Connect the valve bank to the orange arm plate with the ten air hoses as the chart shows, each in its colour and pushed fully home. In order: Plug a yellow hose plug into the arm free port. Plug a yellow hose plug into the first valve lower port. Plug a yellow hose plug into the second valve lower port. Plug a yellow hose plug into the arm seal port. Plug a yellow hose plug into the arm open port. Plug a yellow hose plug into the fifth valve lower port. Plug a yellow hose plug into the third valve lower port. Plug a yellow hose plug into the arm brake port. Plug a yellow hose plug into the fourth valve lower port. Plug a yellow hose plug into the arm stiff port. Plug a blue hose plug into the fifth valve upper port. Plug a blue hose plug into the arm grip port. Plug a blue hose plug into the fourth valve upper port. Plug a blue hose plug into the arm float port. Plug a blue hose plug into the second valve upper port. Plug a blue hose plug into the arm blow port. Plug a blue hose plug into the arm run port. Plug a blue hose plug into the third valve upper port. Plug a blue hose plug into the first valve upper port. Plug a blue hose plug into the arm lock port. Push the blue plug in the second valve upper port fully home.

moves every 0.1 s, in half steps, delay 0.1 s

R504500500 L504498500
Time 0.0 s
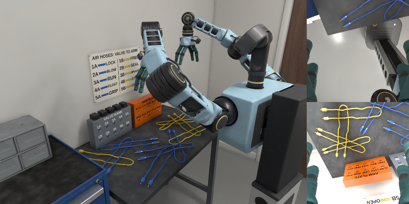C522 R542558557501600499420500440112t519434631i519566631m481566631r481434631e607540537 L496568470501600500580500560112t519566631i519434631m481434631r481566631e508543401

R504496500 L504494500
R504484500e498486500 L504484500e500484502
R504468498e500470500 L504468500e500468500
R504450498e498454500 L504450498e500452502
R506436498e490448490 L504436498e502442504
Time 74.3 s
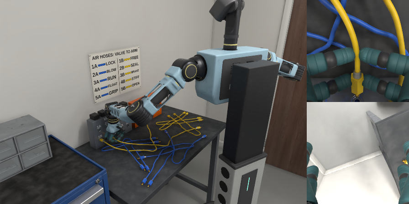C522 R638627608500600500411500454112t519434631i519566631m481566631r481434631e698579561 L437673528498600502436500423002t519508608i519490608m481487608r481512607e482598468

hold
L502498500
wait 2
L496500504500498500500
L488502508502498502500
L484502512
L484502512
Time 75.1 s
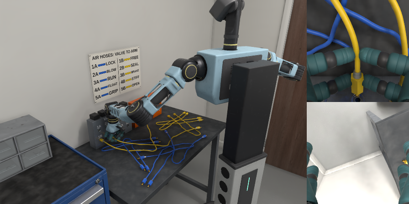C522 R638627608500600500411500454112t519434631i519566631m481566631r481434631e698579561 L435673529497600502436500423002t519508608i519490608m481487608r481512607e482599469

L484500514
L484498514
L482498516
L480498518
L480498518
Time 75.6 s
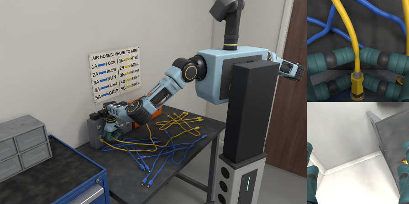C522 R638627608500600500411500454112t519434631i519566631m481566631r481434631e698579561 L432673532497600502436500423002t519508608i519490608m481487608r481512607e481599474

L478498516
hold
hold
L494500506500500500500
L500500502
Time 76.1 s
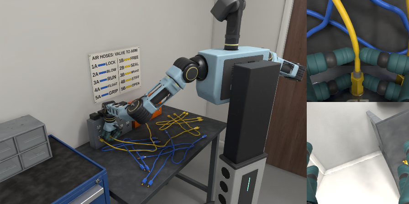C522 R639627608500600500411500454112t519434631i519566631m481566631r481434631e698579561 L431673533497600502437500423002t519508608i519490608m481487608r481512607e480600476

L500500500
hold
hold
hold
Lt500489491i500517486
Lt500495494i500510491m500510492r500491493
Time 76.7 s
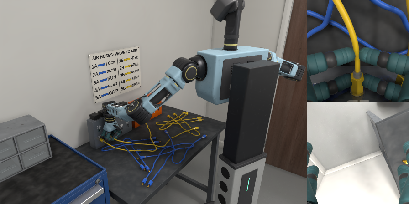C522 R638627608500600500411500454112t519434631i519566631m481566631r481434631e698579561 L431673533497600502437500423002t519508608i519490608m481487608r481512607e480599475

Lt500507499i500497498m500498498r500503499
L500498502t500515501i500486501m500489501r500512502
L502486500t500517502i500484502m500487502r500513502
L510472494r500512503
L524448486498500500500t500504500i500494501m500495501r500506501
L542428481498502498500t500501500r500502500
